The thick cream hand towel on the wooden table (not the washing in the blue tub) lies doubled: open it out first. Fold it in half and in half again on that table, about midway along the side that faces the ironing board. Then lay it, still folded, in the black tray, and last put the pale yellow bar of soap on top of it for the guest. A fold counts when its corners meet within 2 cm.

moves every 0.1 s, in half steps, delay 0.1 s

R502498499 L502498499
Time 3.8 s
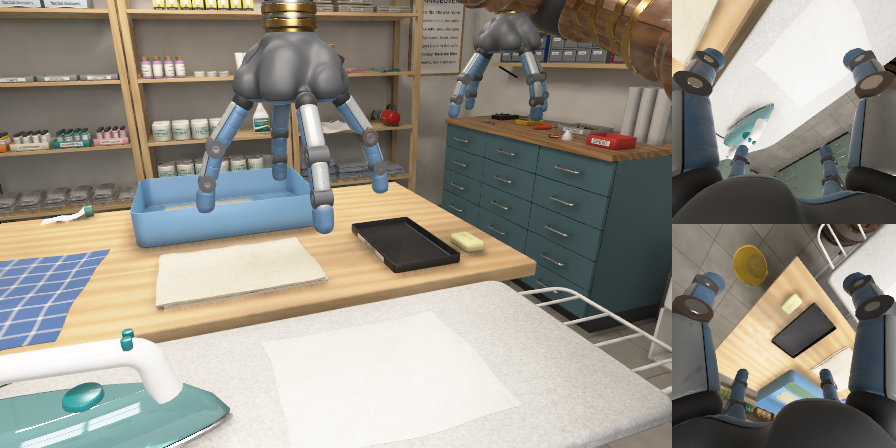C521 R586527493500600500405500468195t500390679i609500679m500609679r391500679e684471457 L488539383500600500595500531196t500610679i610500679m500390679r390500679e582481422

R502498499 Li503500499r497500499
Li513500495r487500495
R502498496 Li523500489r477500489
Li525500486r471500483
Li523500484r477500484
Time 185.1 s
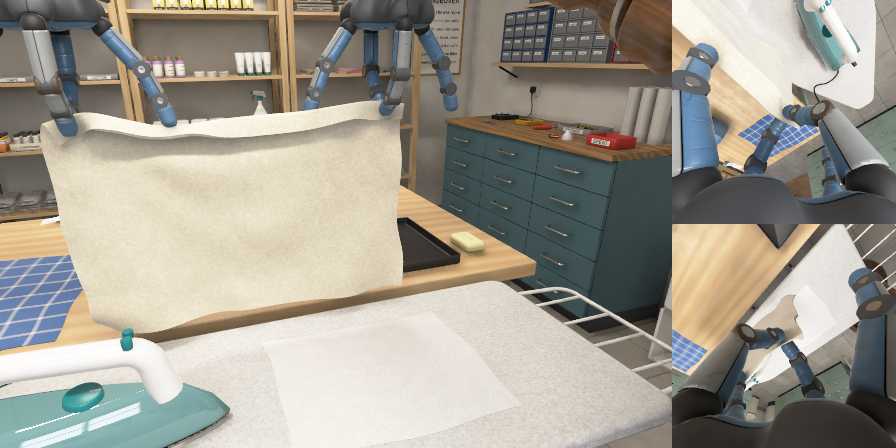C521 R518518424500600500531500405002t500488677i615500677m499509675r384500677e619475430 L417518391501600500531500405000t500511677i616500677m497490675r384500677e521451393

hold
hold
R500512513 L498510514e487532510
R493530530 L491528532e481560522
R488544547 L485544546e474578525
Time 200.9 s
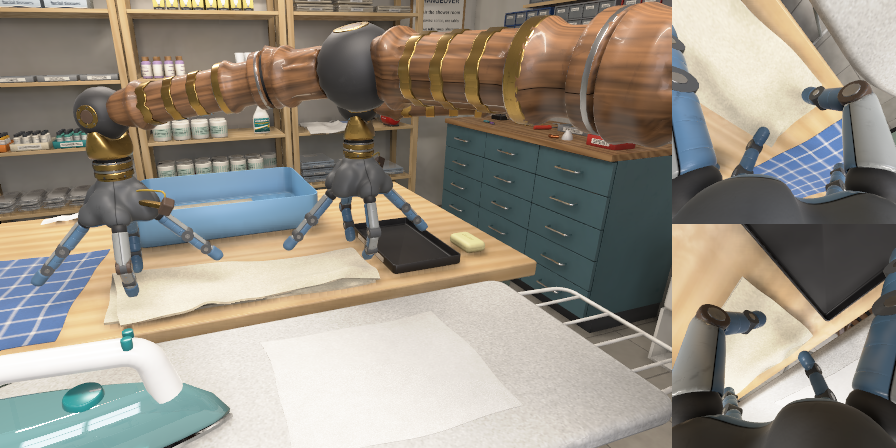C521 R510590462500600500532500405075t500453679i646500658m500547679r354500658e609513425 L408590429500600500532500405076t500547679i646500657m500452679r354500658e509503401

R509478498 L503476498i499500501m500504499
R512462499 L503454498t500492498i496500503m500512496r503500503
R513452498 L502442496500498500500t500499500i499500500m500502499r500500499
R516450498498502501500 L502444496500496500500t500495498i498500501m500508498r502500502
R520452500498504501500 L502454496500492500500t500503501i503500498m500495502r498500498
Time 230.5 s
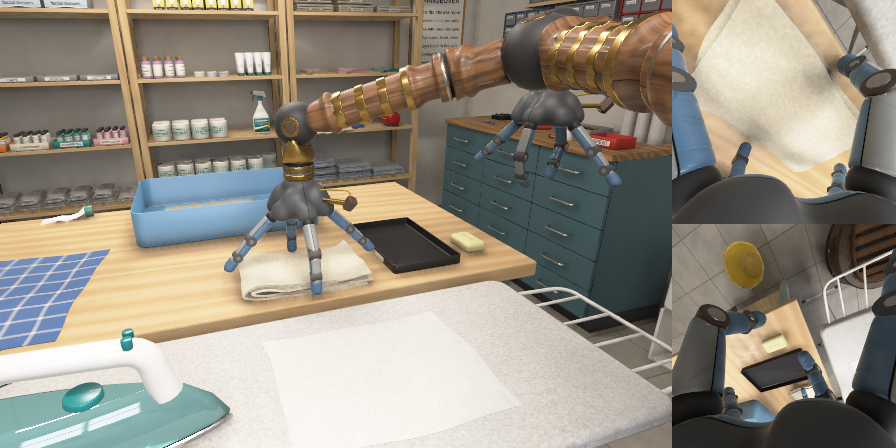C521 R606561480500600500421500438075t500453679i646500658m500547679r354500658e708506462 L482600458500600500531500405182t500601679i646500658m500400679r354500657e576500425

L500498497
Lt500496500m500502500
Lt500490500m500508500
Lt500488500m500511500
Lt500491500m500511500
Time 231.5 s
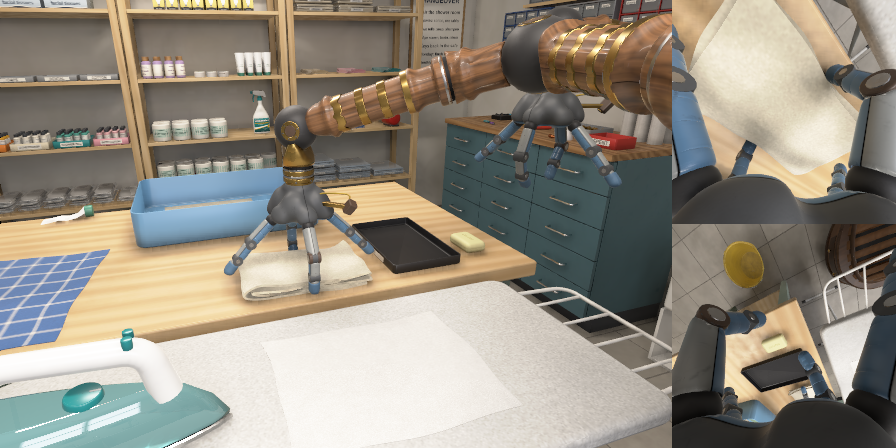C521 R606561480500600500421500438075t500453679i646500658m500547679r354500658e708506462 L481601458500600500531500405145t500585679i646500658m500420679r354500657e576500425

Lt500492500m500512500
Lt500492500m500512500
Lt500492500m500512500
Lt500492500m500512500
Lt500491500m500512500
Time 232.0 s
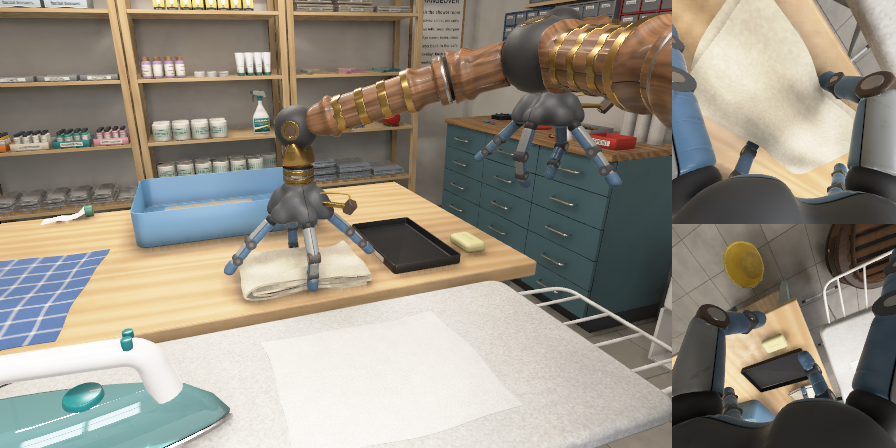C521 R606561480500600500421500438075t500453679i646500658m500547679r354500658e708506462 L481601458500600500531500405119t500574679i646500658m500435679r354500657e576500425

Lt500489500m500513500
Lt500488500m500513500
Lt500488500m500513500
Lt500488499m500514499
Lt500487499m500514499
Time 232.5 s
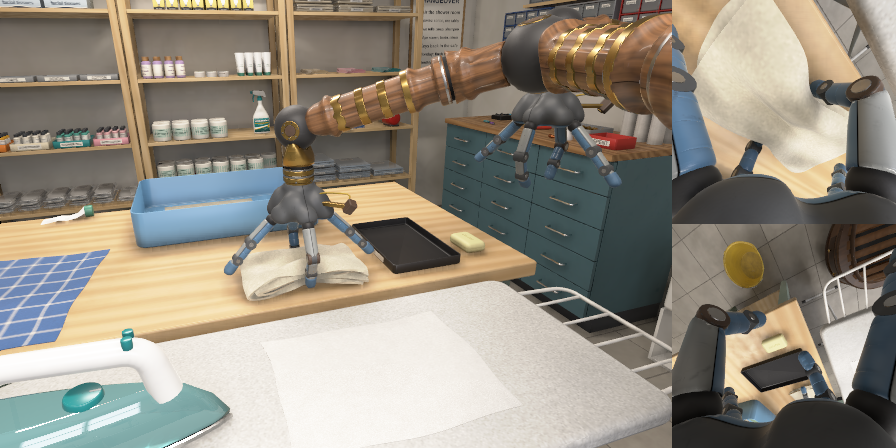C521 R606561480500600500421500438075t500453679i646500658m500547679r354500658e708506462 L481601458500600500531500405088t500559679i646500658m500451680r354500657e576500425

Lt500487500m500513499
Lt500488500m500506499
Lt500488500m500506499
Lt500493499m500503499
Lt500492497i497500502m500515495r504500503
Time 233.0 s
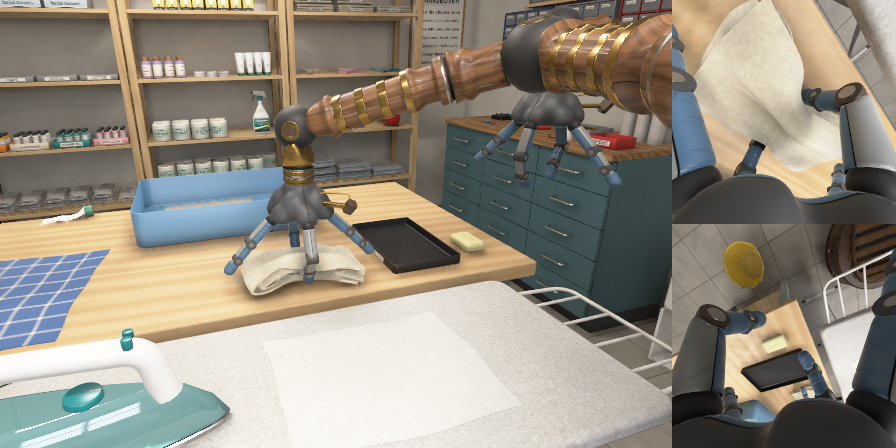C521 R606561480500600500421500438075t500453679i646500658m500547679r354500658e708506462 L481601458500600500531500405061t500542679i646500658m500462679r354500657e576500425

Lt500485493i494500505m500527488r507500506
Lt500479490i492500506m500534483r508500506
Li492500506m500526486r508500506
Lt500488495i492500506m500515493r508500506
Lt500493498i492500506m501507498r508500505
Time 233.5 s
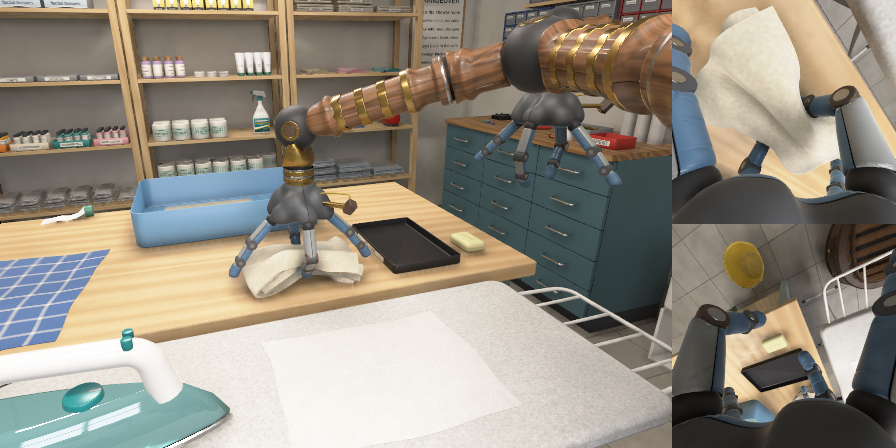C521 R606561480500600500421500438075t500453679i646500658m500547679r354500658e708506462 L482601458500600500531500405026t500530674i637500664m499484670r363500664e576500425

Lt500496499i492500505m501503500r508500505
Lt500497500i492500505m501502501r508500505
Lt500499500i492500505m501499502r508500505
Lt500500501i492500505m501498503r508500504
Lt500501501i491500505m501497502r507500504
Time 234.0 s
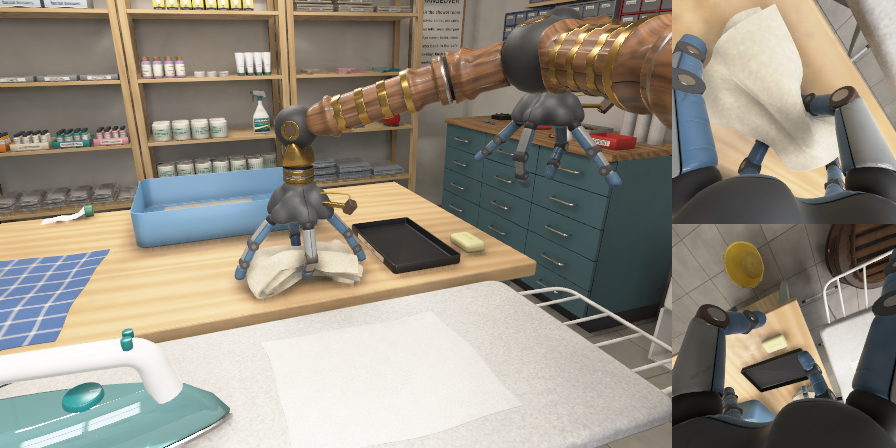C521 R606561480500600500421500438075t500453679i646500658m500547679r354500658e708506462 L481601458500600500531500405033t500532676i626500672m499480674r374500671e576500425

Lt500501501i497500501m501498502r503500502
Li504500497m500499501r497500499
Lt500500501i510500494m500499501r492500496
Li512500493r490500494
Li511500493r490500494
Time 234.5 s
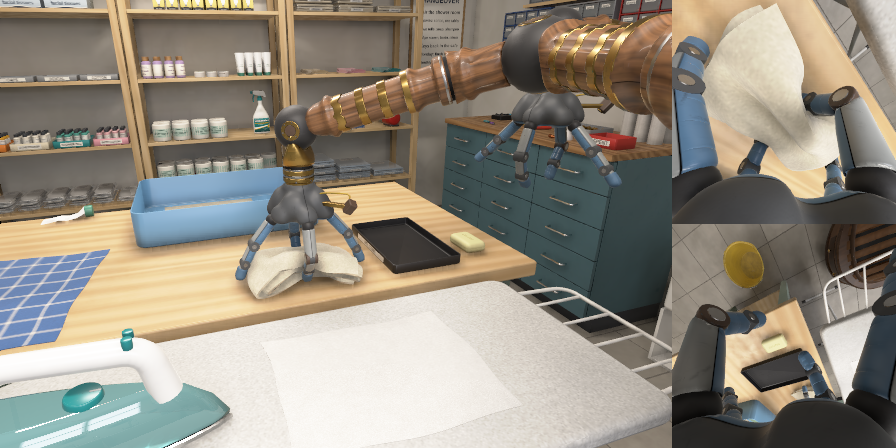C521 R606561480500600500421500438075t500453679i646500658m500547679r354500658e708506462 L481601458500600500531500405041t500535678i626500671m500474678r373500671e576500425

Li510500494r491500494
Li508500495r493500495
Li506500496r494500495
Li503500497r495500496
Li503500497
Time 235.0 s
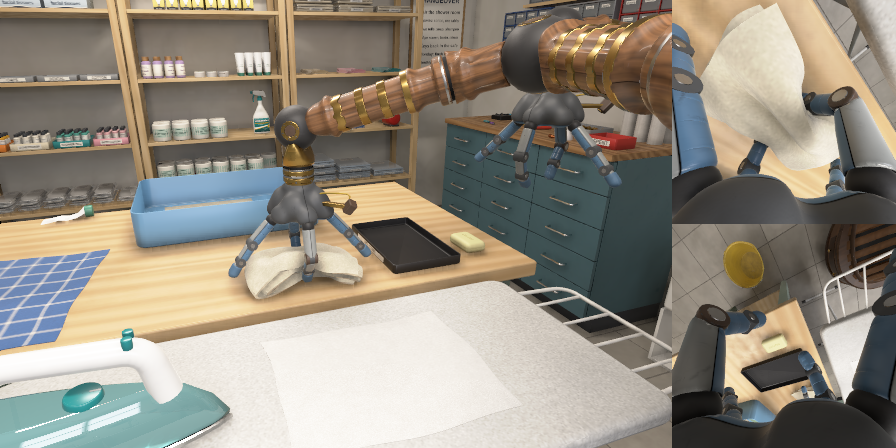C521 R606561480500600500421500438075t500453679i646500658m500547679r354500658e708506462 L481601458500600500531500405042t500535679i640500663m500474678r361500663e576500425

Lm500500501r497500498
hold
Li502500499r499500499
Lm500502499r499500499
hold
Lr499500499
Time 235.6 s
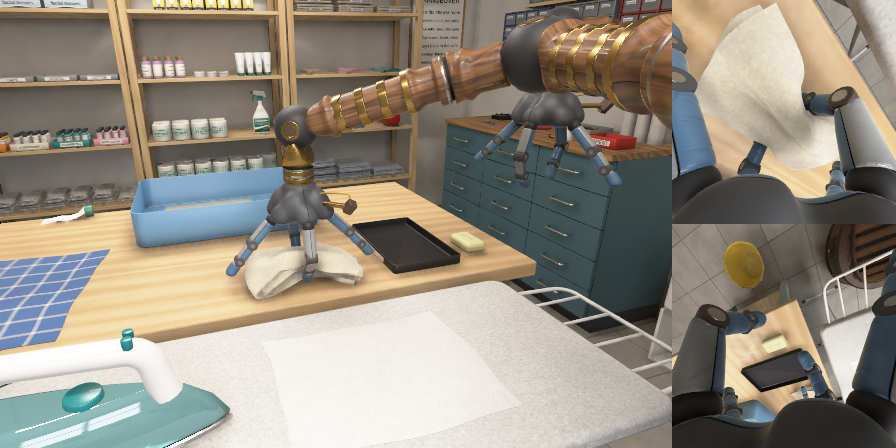C521 R606561480500600500421500438075t500453679i646500658m500547679r354500658e708506462 L481601458500600500531500405043t500535679i644500659m500473679r357500660e576500425

Li501500499
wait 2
L500478497
L500454497i499500500
L502442499
L502442499e496476498
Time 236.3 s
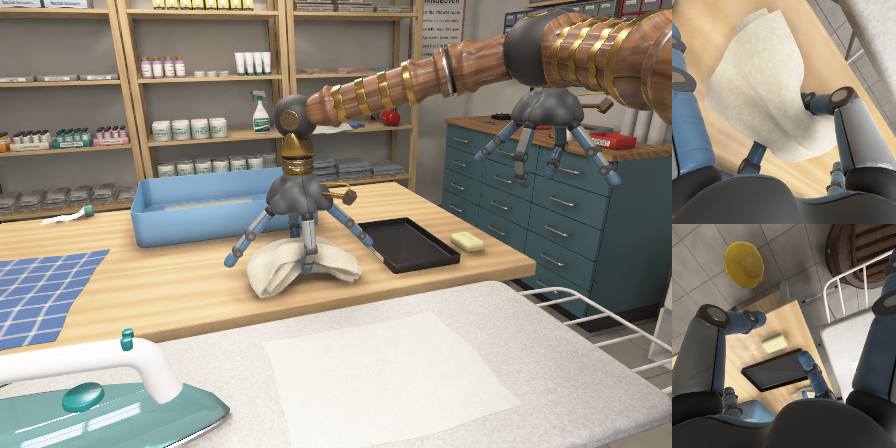C521 R606561480500600500421500438075t500453679i646500658m500547679r354500658e708506462 L481595458500600500531500405042t500535679i644500659m500473679r356500659e577498425

L503444500500498500500e498472497
L506450501500496500500i501500500e500478497
L512460506500490500500e504490499
L520470510499484498500e507496500
L532482519499476498500e517502500
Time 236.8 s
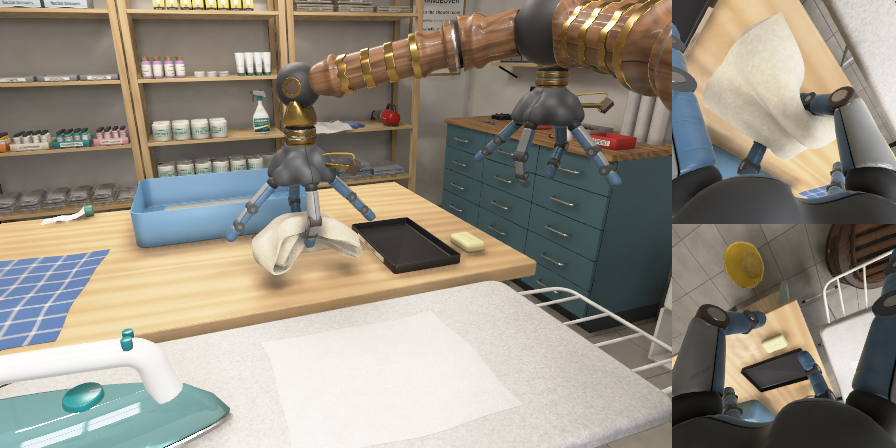C521 R606561480500600500421500438075t500453679i646500658m500547679r354500658e708506462 L483582459500600500537500407042t500535679i645500659m500473679r356500659e580490424

L541492524500466500500e526510501
L545496526500464500500i500500499e527508499
L547496525500464500500
L548496527500464500500i500500499
L546498528500464500500i501500500
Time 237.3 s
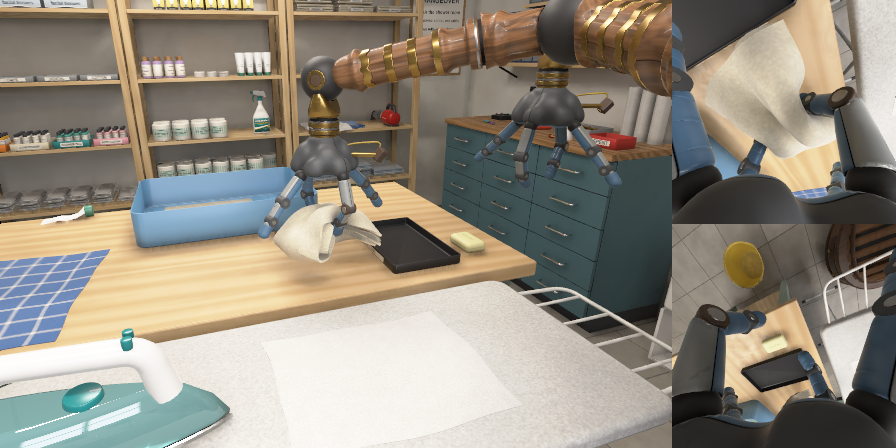C521 R606561480500600500421500438075t500453679i646500658m500547679r354500658e708506462 L495580467500600500565500424042t500535679i644500659m500473679r356500659e588490424

L545498526500464500500e522508499
L545498526502464499500
L545496526502464499500
L546498528500464500500
L545498526500464500500
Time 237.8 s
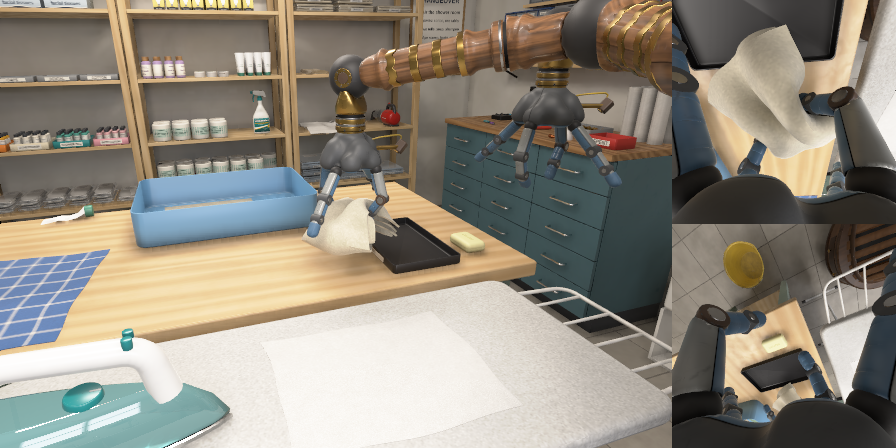C521 R606561480500600500421500438075t500453679i646500658m500547679r354500658e708506462 L508580475500600500587500451042t500535679i644500659m500473679r356500659e597492423

L545496526502464499500e516508498
L545496526502464499500e512504499
L545496526500464500500e512506499
L545496526500464500500
L545498526502464499500
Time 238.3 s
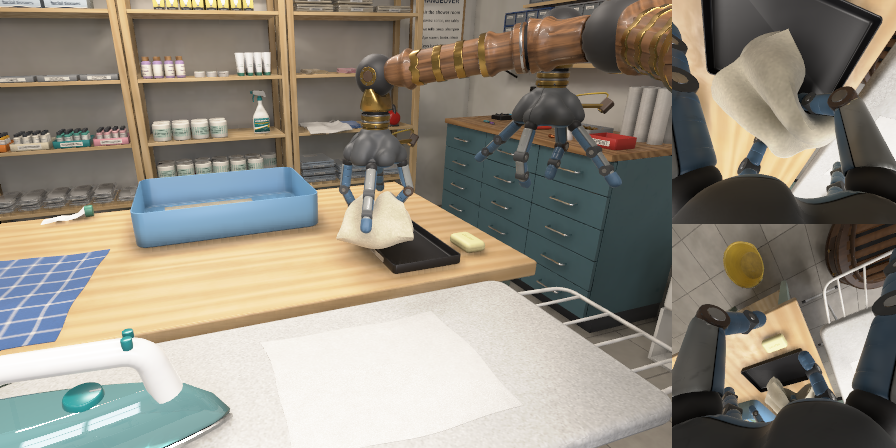C521 R606561480500600500421500438075t500453679i646500658m500547679r354500658e708506462 L521580483500600500599500485042t500535679i644500659m500473679r356500659e604493422

L545498526502464499500
L544498525500464500500
L544498525500466500500e507510500
L540498523502470499500e504504499
L532496519502476499500
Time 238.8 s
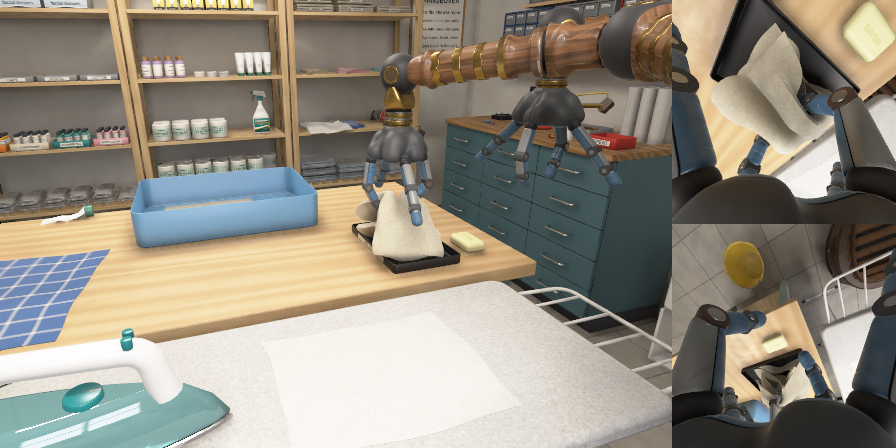C521 R606561480500600500421500438075t500453679i646500658m500547679r354500658e708506462 L534580491500600499598501520041t500535679i644500659m500474679r356500659e610496420

L521498511502482499500
L511498504502490499500
hold
hold
L500498497500500500500
hold
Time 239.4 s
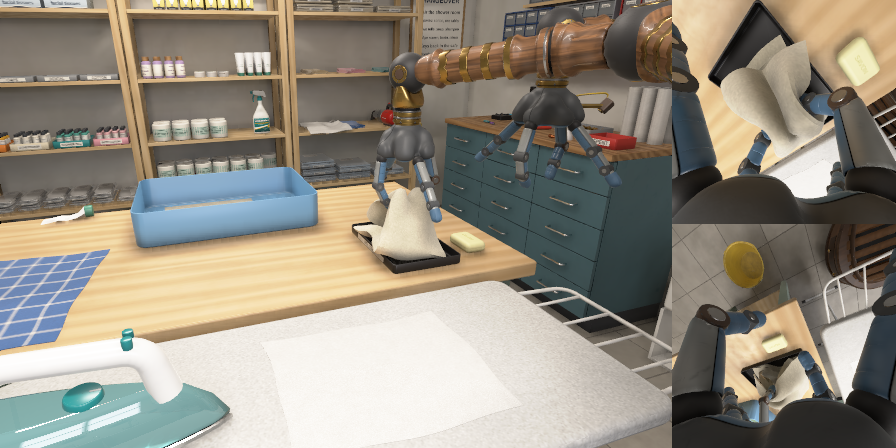C521 R606561480500600500421500438075t500453679i646500658m500547679r354500658e708506462 L538579493500600500595500531041t500534679i644500659m500474679r356500659e612496420

L498498497
L498498497
hold
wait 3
L499506498
L500516500
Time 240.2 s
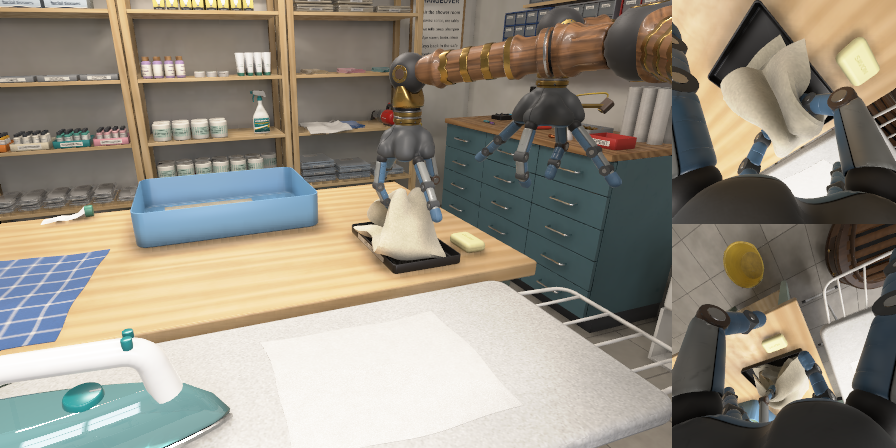C521 R606561480500600500421500438075t500453679i646500658m500547679r354500658e708506462 L538580493500600500595500531041t500534679i644500659m500474679r356500659e612496420

L501520502
L503518500
L503518500
L503518500
L501518502e486514505
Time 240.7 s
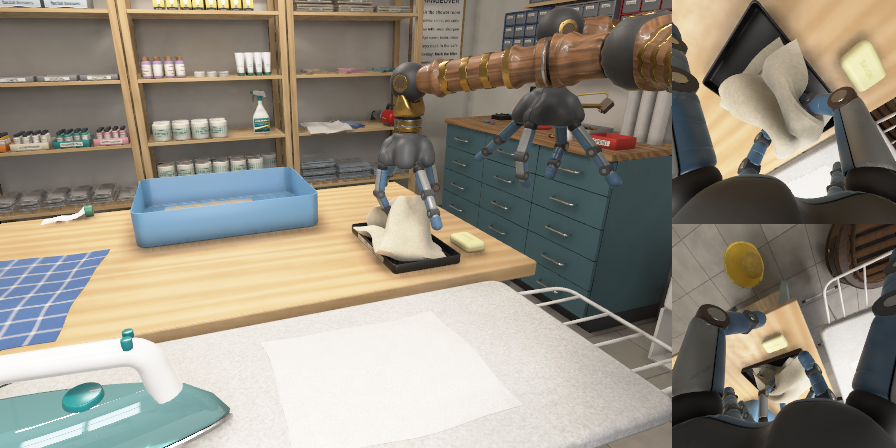C521 R606561480500600500421500438075t500453679i646500658m500547679r354500658e708506462 L539585495500600500595500531041t500534679i644500659m500474679r356500659e612500420

L501516502e488512504
L500510500e487508502
Re496506501
hold
L499494496
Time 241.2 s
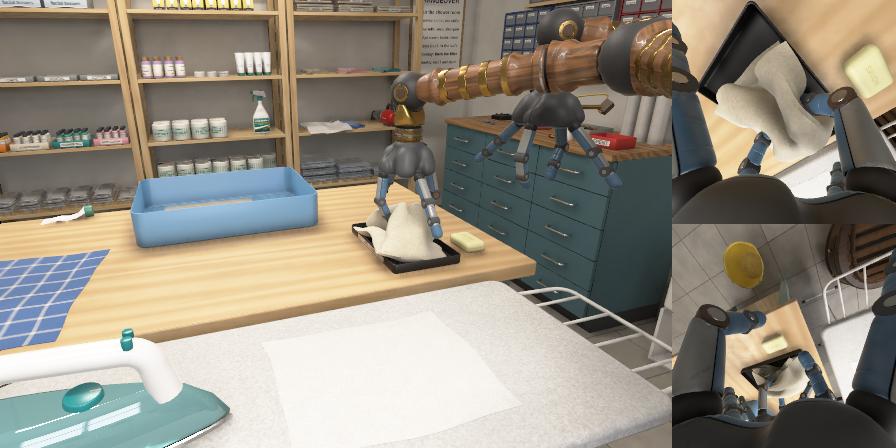C521 R606561480500600500421500438075t500453679i646500658m500547679r354500658e708506462 L539589495500600500595500531041t500534679i644500659m500474678r356500659e611501420

hold
hold
L499498498
hold
hold
L498502484
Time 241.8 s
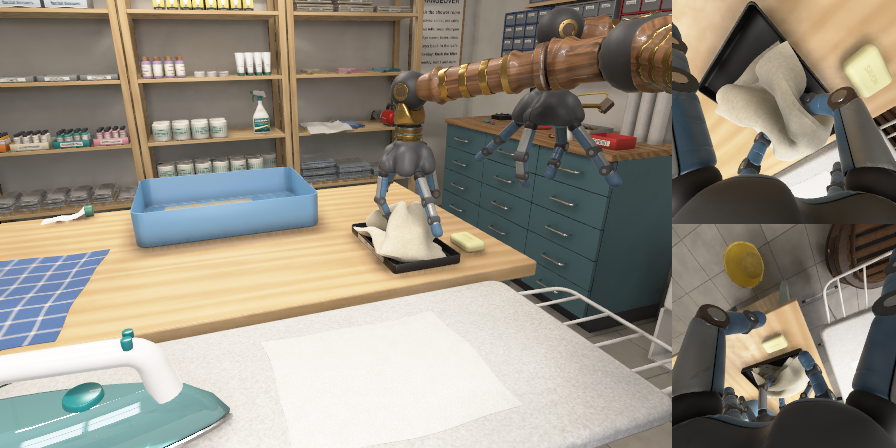C521 R606561480500600500421500438075t500453679i646500658m500547679r354500658e708506462 L539588495500600500595500531041t500534679i644500659m500474678r356500659e611500421

L495504471
L496504465
L497506467
L495508471
L497510472
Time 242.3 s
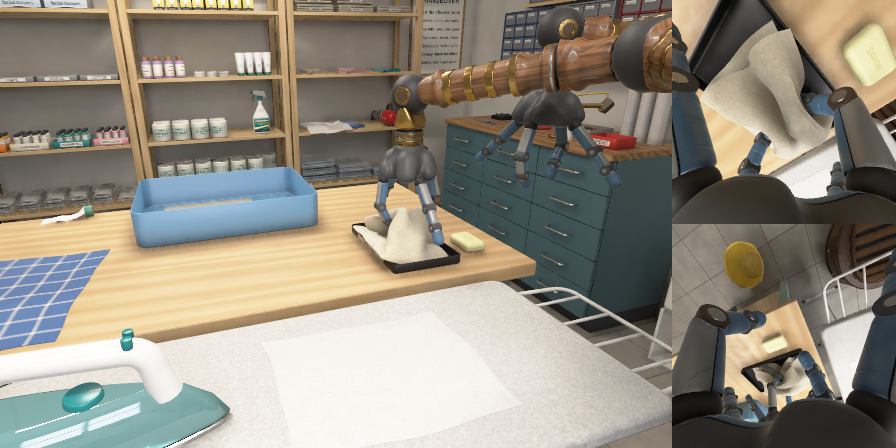C521 R606561480500600500421500438075t500453679i646500658m500547679r354500658e708506462 L538590488500600500595500531040t500534679i644500659m500474678r356500659e615500419

L499512476
L500514480
L500514480
L500514480t500501500i500500499m500499500
Lt500515503i501500499m500483504r499500499
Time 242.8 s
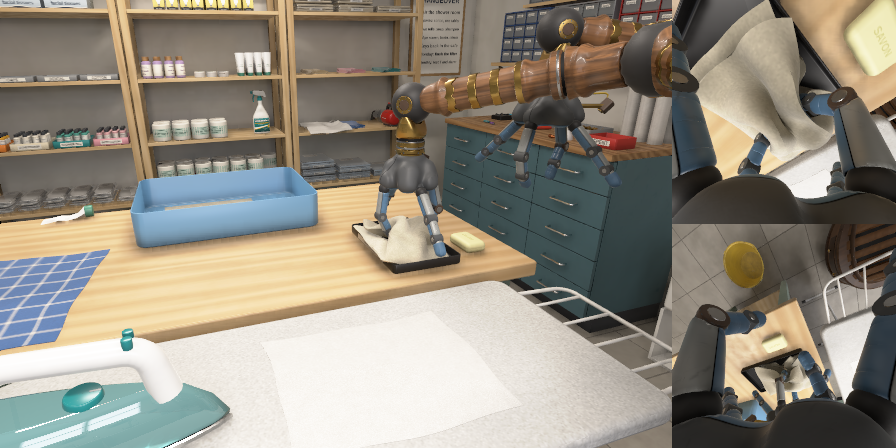C521 R606561480500600500421500438075t500453679i646500658m500547679r354500658e708506462 L538594483500600500595500531040t500534679i644500659m500474678r356500659e618502418

Lt500540504m500452505
L499496498t500555500i502500498m500433500r498500498
Lt500544498
L498496497t500528496m500460493
L498496497m500481496
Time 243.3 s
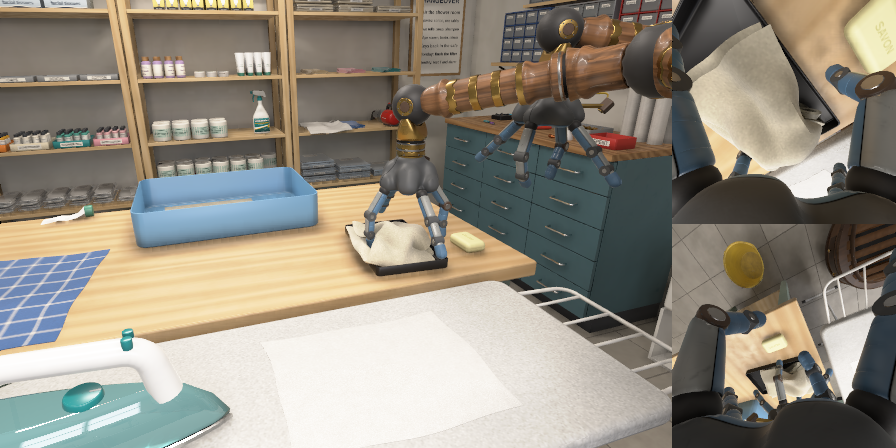C521 R606561480500600500421500438075t500453679i646500658m500547679r354500658e708506462 L538594482500600500595500531159t500590680i645500658m500412681r355500658e619502418

Lm500494499
L500496497
L500496497m500502501
L499496496
L498496497t500499500m500501500
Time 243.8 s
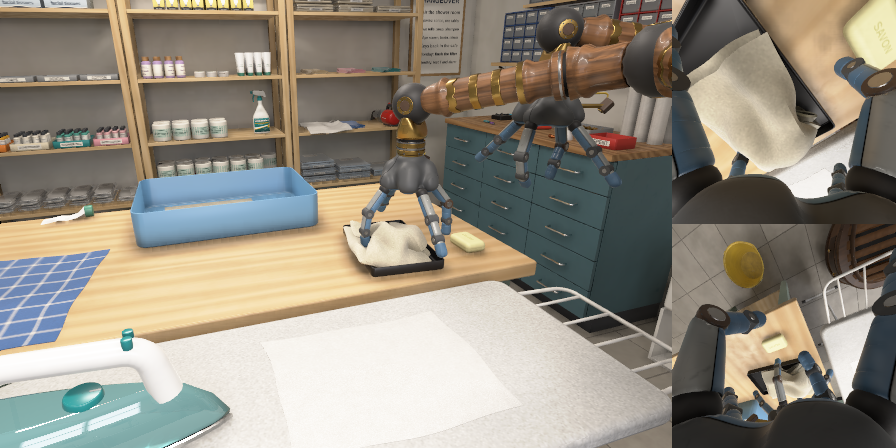C521 R606561480500600500421500438075t500453679i646500658m500547679r354500658e708506462 L538594482500600500595500531176t500598679i646500657m500402679r354500657e619502418

L499496498t500499500
L499496498
L500496497
L499496496
L499496496
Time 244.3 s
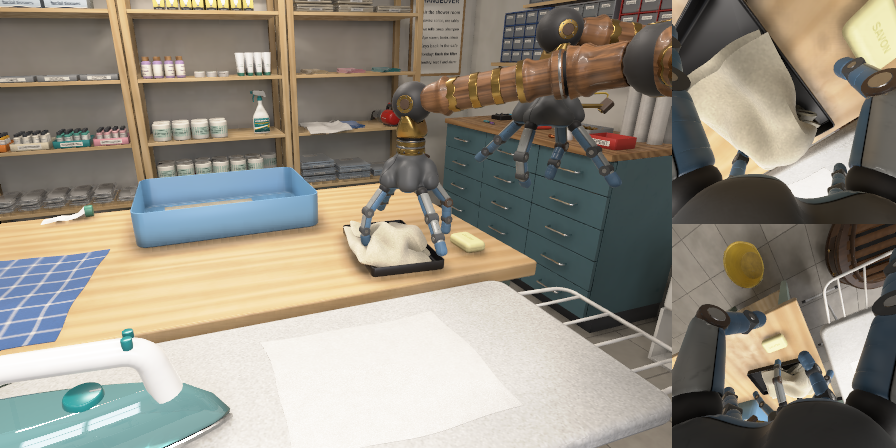C521 R606561480500600500421500438075t500453679i646500658m500547679r354500658e708506462 L538593482500600500595500531175t500597679i646500657m500403679r354500657e619502418

hold
L499496498
hold
hold
L499496496
hold
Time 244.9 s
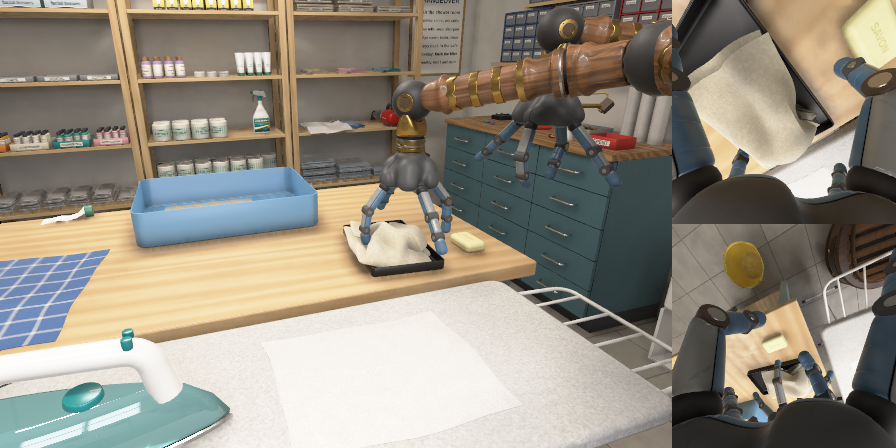C521 R606561480500600500421500438075t500453679i646500658m500547679r354500658e708506462 L538592482500600500595500531175t500597679i646500657m500403679r354500657e619501418

L499496498
L499496498
hold
L499494496
L499476496
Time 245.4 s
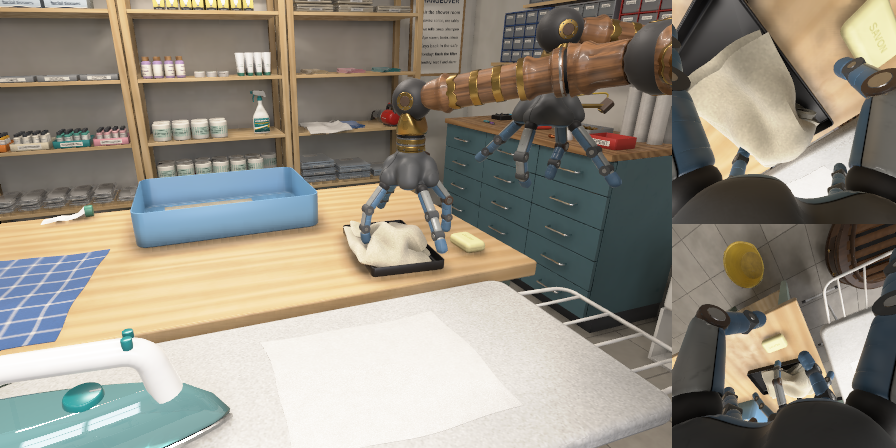C521 R606561480500600500421500438075t500453679i646500658m500547679r354500658e708506462 L538592482500600500595500531175t500597679i646500657m500403679r354500657e619501418

L499456498e493478500
L499446498e493474500
L498442497e494476499
L496442495e488472501
L494446495e490478500
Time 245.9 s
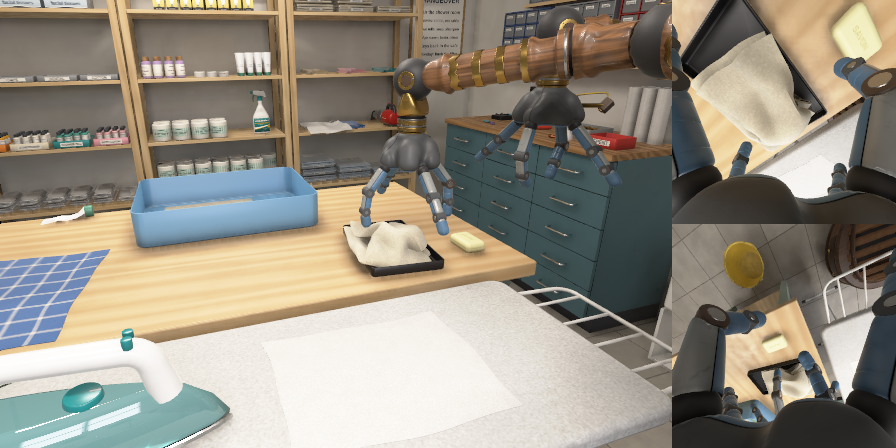C521 R606560480500600500421500438075t500453679i646500658m500547679r354500658e708506462 L538581482500600500595500531175t500597679i646500657m500403679r354500657e620495417

L484454489e485484504
L471464482e476482505
L449476469
L432482456
L419486449e449492516
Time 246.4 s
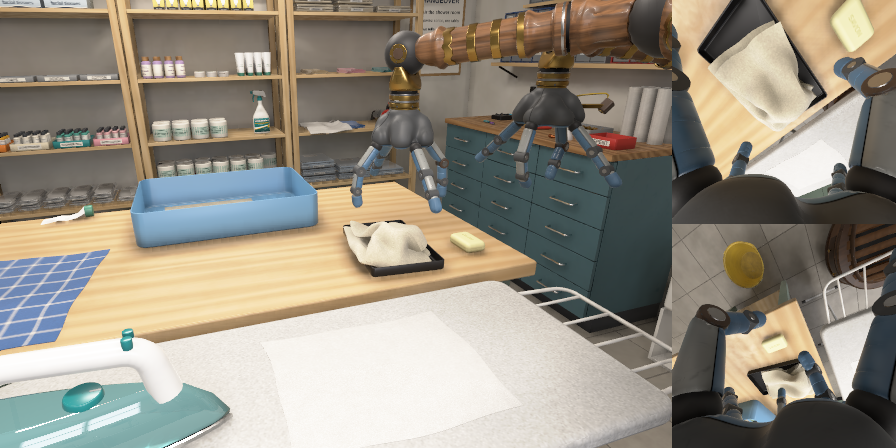C521 R606561480500600500421500438075t500453679i646500658m500547679r354500658e707506462 L532569478500600500595500531175t500597679i646500657m500403679r354500657e616488417

L413488445e442490516
L411488442e439496516
L412486444e436500516
L413486445e435500514
L415488447e436498511
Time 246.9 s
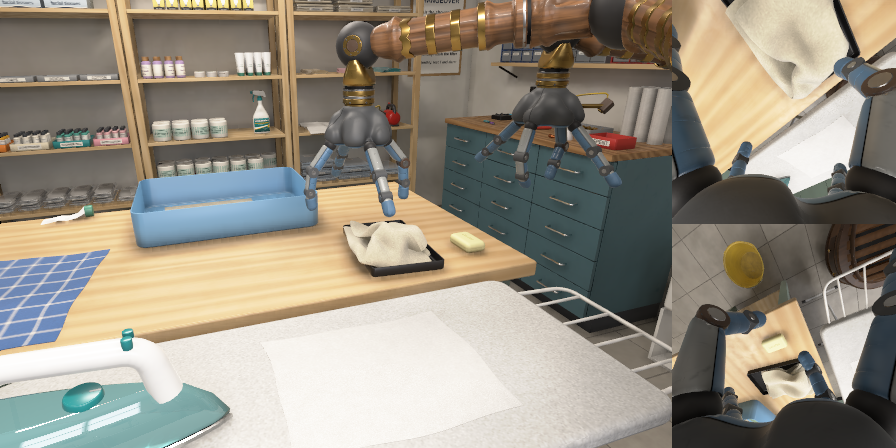C521 R606561480500600500421500438075t500453679i646500658m500547679r354500658e708506462 L508566464500600500595500531175t500597679i646500657m500403679r354500657e603485421

L423490451e439500509
L436492458e445500507
L453494468
L466494475
L482496486
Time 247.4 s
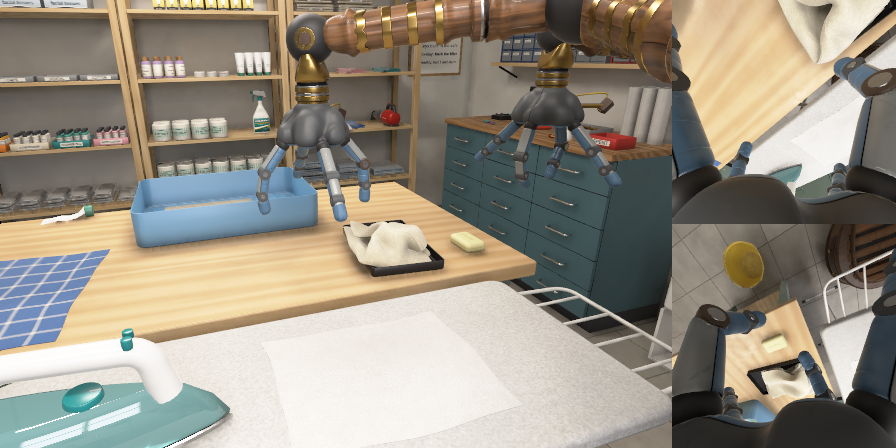C521 R606561480500600500421500438075t500453679i646500658m500547679r354500658e708506462 L488564452501600500595499531175t500597679i646500657m500403679r354500657e587483423

hold
hold
L510498503500508500500
L518500507499518498500
L526502511498524497500
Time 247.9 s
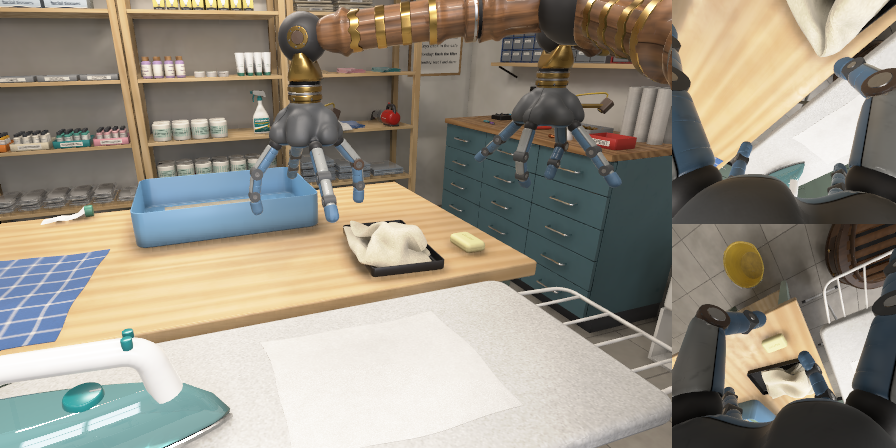C521 R606561480500600500421500438075t500453679i646500658m500547679r354500658e708506462 L487563451500600500596500529175t500597679i646500657m500403679r354500657e587483423

L531502514498530497500e507498500
L535502516498534497500e509496498
L535502516496536495500e509500498
L536502518498536494500
L536502518498536494500
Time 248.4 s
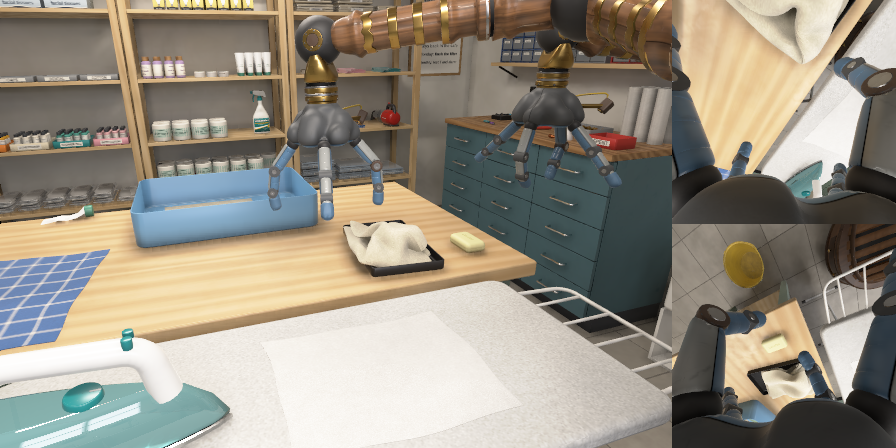C521 R606561480500600500421500438075t500453679i646500658m500547679r354500658e708506462 L496564456503600497600497499175t500597679i646500657m500403679r354500657e591482422

L536504515499536496500
L536504515499536496500e510504500
L538502517496536495500e507502500
L536502518496536495500e503502500
L536504518498538494500e504500499
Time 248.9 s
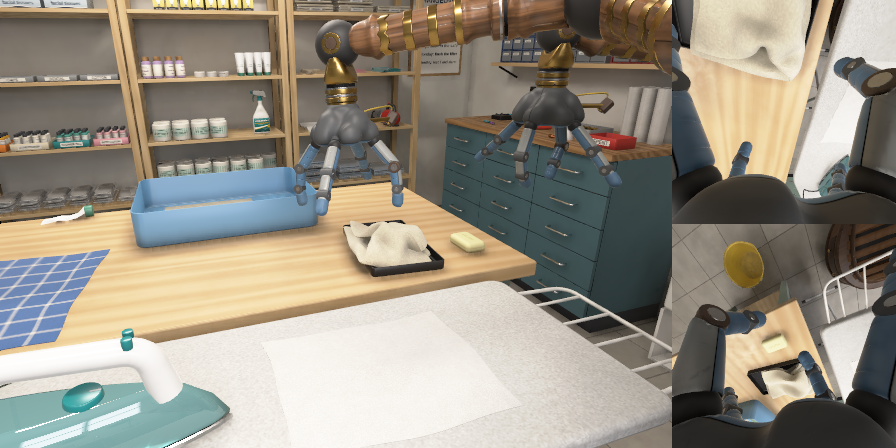C521 R606561480500600500421500438075t500453679i646500658m500547679r354500658e708506462 L506566461506600493593492464175t500597679i646500657m500403679r354500657e596482421

L536504518498536494500
L536502518498536497500
L538502517498536497500
L536504515498536494500
L535504516498536494500e504504499
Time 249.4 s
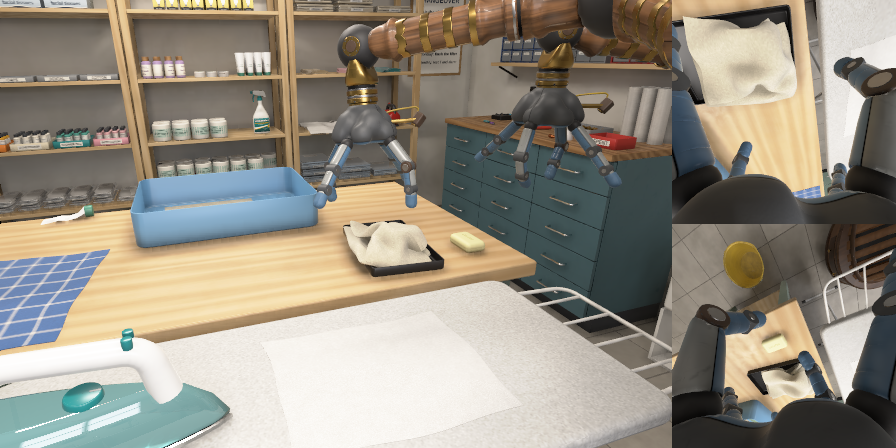C521 R606561480500600500421500438075t500453679i646500658m500547679r354500658e708506462 L518567467507599487571486431175t500597679i646500657m500403679r354500657e601482420

L536504518496536495500e504504499
L536502518496536495500e504504499
L536502515499536496500
L536502515499536496500
L535504516498536494500
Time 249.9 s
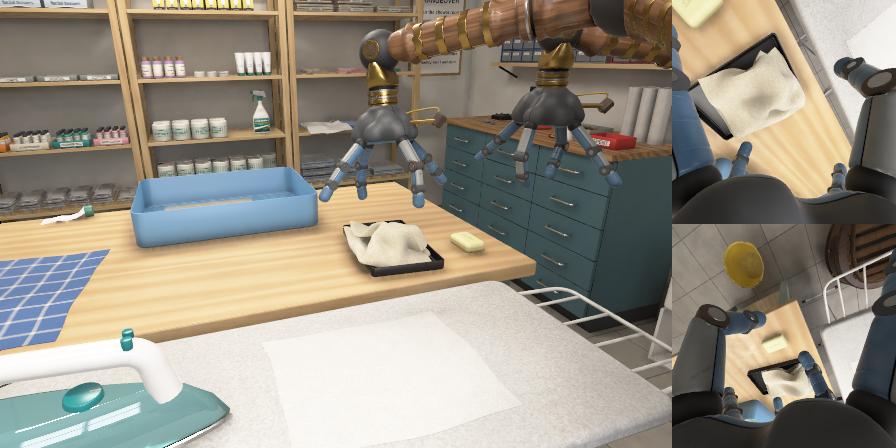C521 R606561480500600500421500438075t500453679i646500658m500547679r354500658e708506462 L527568471506598483545482413175t500597679i646500657m500403679r354500657e604481419

L535508516496532495500
L534522515495520496500e496520505
L534536515493510498500
L532546516493504498500
L532550516493500498500
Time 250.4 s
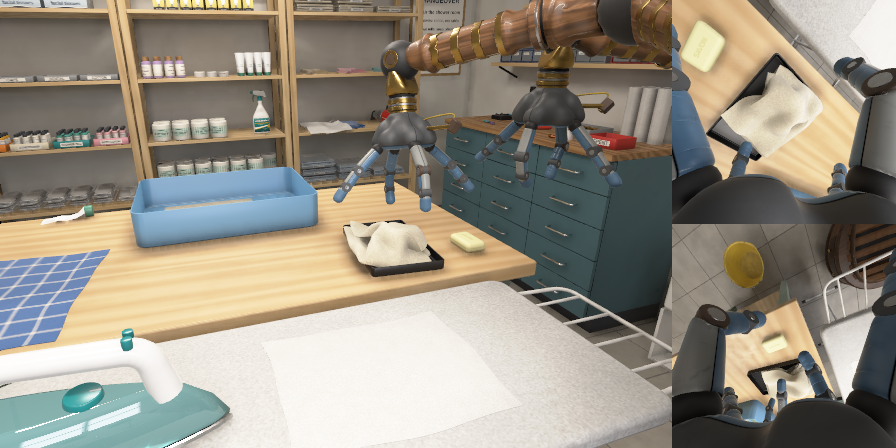C521 R606561480500600500421500438075t500453679i646500658m500547679r354500658e708506462 L537573476505597477522476405175t500597679i646500657m500403679r354500657e607485420

L524544509493498498500
L515536504495500496500e477530510
L506532501498500497500e476522508
L500530500497500500500
L500528500497500500500
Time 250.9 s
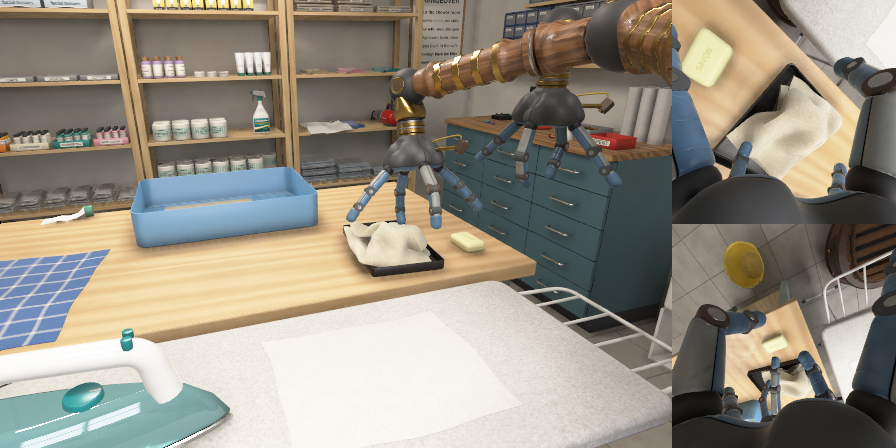C521 R606561480500600500421500438075t500453679i646500658m500547679r354500658e708506462 L543585479506595471521470407175t500597679i646500657m500403679r354500657e605494422

L498526501496500498500
L496516508
L494506515
L495504519
L493504520m500495499
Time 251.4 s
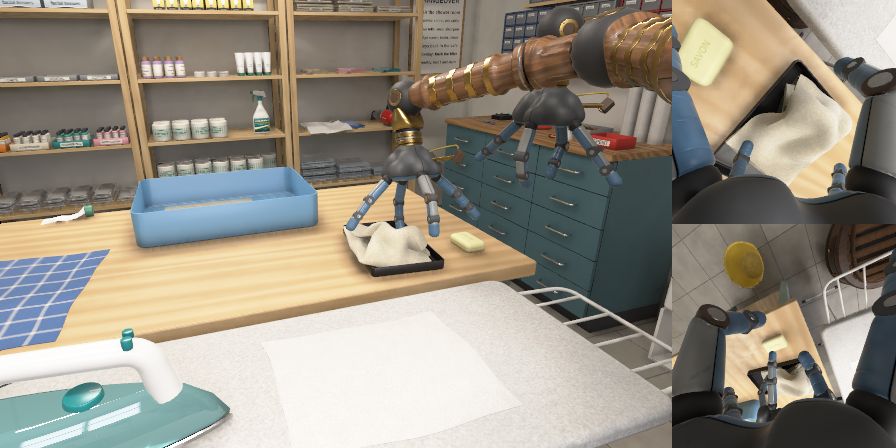C521 R606561479500600500421500438075t500453679i646500658m500547679r354500658e708506462 L543590482507595469521468408170t500597679i646500657m500407679r354500657e601499423

L491504522m500493499
L491502522m500492499
L493502520m500490499
L496502521m500489498
L493504520
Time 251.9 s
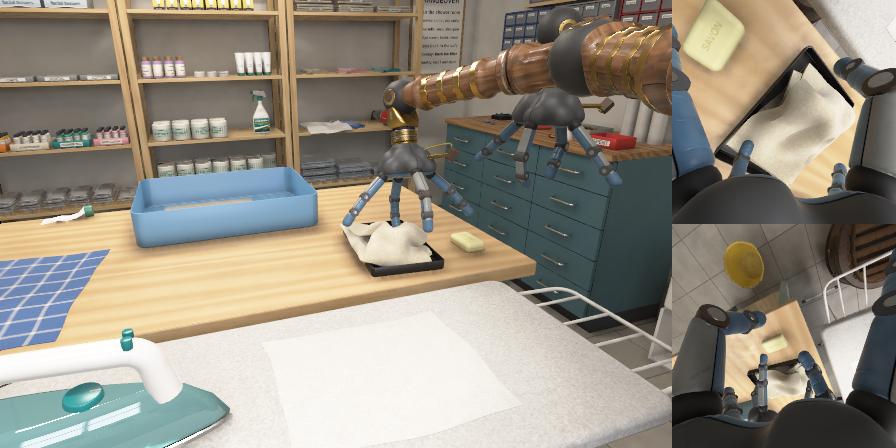C521 R606561480500600500421500438075t500453679i646500658m500547679r354500658e708506462 L541590489506595469521468408170t500597679i646500657m500407680r354500657e593502424

L493504518499500498500m501490498
L494504509m501491498
Lm501491498
hold
hold
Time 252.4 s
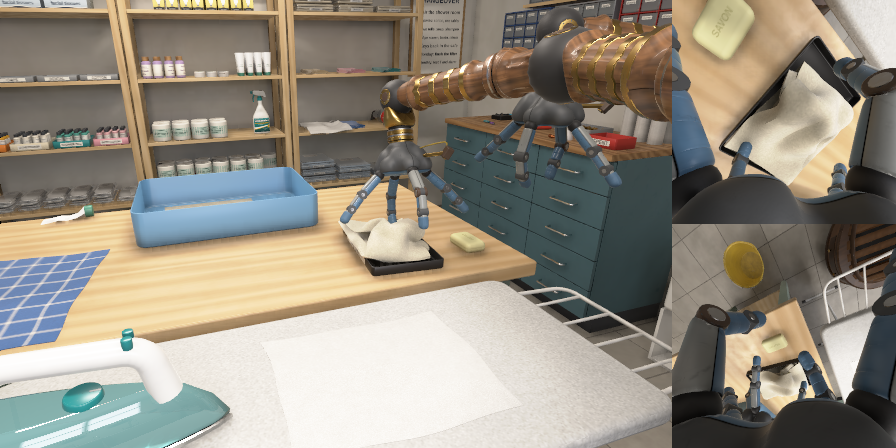C521 R606561480500600500421500438075t500453679i646500658m500547679r354500658e708506462 L540590493507595469521469407175t500597679i646500657m500402679r354500657e587504425

hold
L500490497
L499476496e474490499
Re498500501 L499472496m500495499e474486499
L499472496t500497500m500502500e480498500
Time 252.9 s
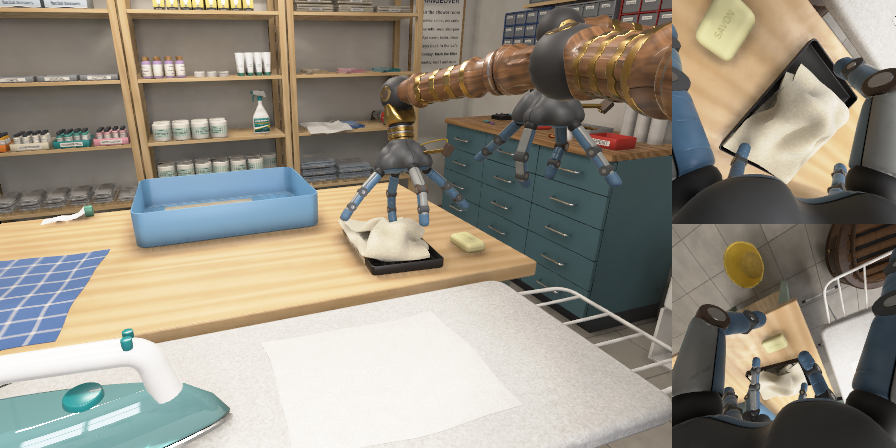C521 R606561480500600500421500438075t500453679i646500658m500547679r354500658e708506462 L540588493507595469521468408180t500597679i646500657m501398678r354500657e587502425

L498484497504500499500t500491500m499512501
L494502499509500498500t500489500m499515501
L494506502509500498500t500492500m500515501
L494506502509500498500m500514501
L495506504512502499500t500498500m500513500
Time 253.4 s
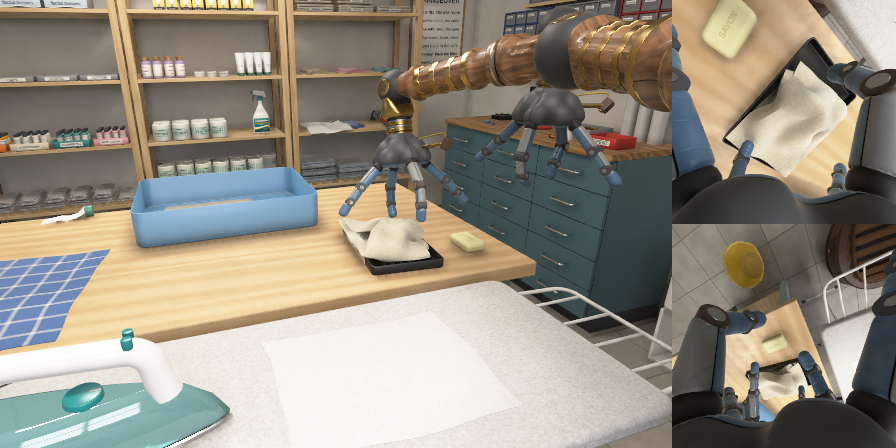C521 R606561480500600500421500438075t500453679i646500658m500547679r354500658e708505462 L539586494508596473521472406157t500587679i646500657m500410678r354500657e588499425

L494504502512502499500t500497500m500506500
L496504501510500500500t500494500m500505500
L496504501507500500500t500498500m500502500
L497512500508500501500t500497500i498500502m500512500r502500502
L498520497512500503500t500501500i501500500m500501500r499500500
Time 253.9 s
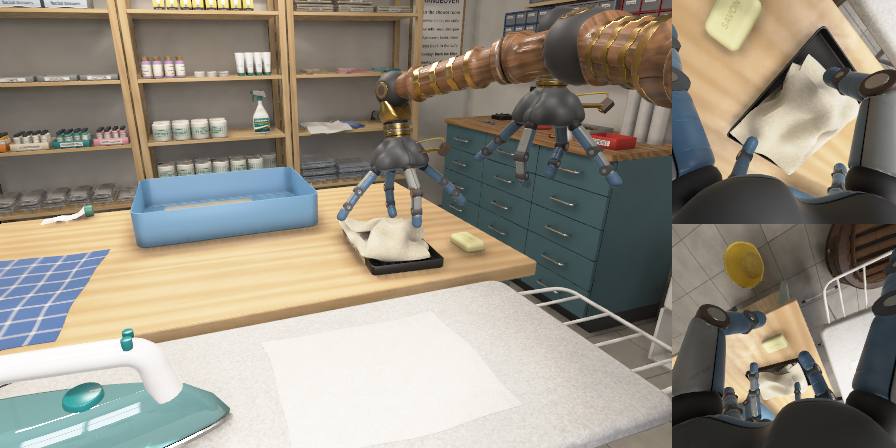C521 R606561480500600500421500438075t500453679i646500658m500547679r354500658e708505462 L538588496509598482520480404140t500581679i646500657m500422679r354500657e591497424

L501522494514500502500t500496500
L500522493514500502500t500496500e518498497
L501522494512500503500
L500522493512500503500
L501524494512500503500
